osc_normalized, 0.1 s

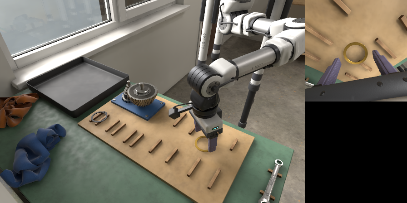R 779 99 47, -13 8 -99, -65 -76 2, 75. Camera 1232 205 545, -66 -43 -62, -53 85 -3

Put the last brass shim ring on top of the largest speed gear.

[0.000, 0.000, 0.000, 0.000, 0.000, 0.000, -0.36]
